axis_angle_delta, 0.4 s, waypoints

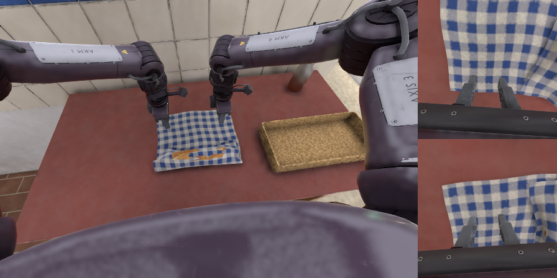R 541 -110 64, 3 0 -100, -100 -1 -3, 36. L 543 111 63, 3 0 -100, -100 -1 -3, 36. Base. Camera 125 -9 594, 51 -6 -86, -13 -99 0

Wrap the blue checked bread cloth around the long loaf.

right position: 7.5 -0.4 -2.5; rotation: 0.02 1.00 -0.02 1.9
left position: 7.0 -0.4 -2.5; rotation: -0.09 1.00 -0.02 1.7
base: 0.0 0.0 0.0
